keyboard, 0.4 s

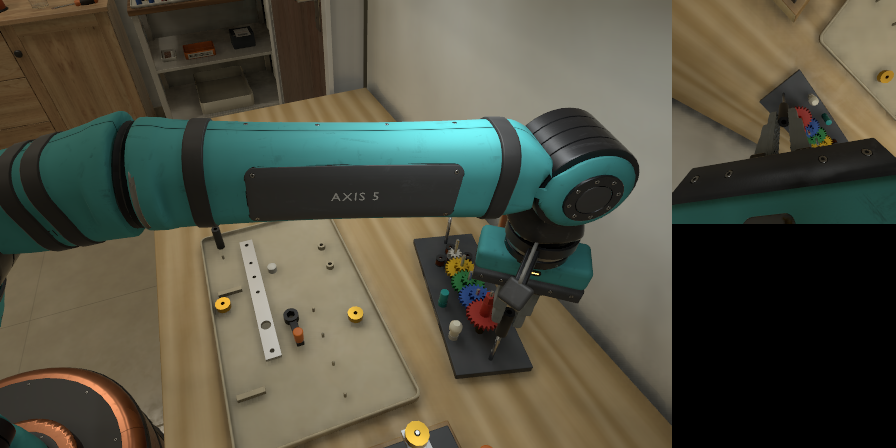R 198 458 313, 0 100 0, -94 0 34, 14. Camera 1381, -3 69 73, 100 4 0

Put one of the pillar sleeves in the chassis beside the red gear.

> f2 x14
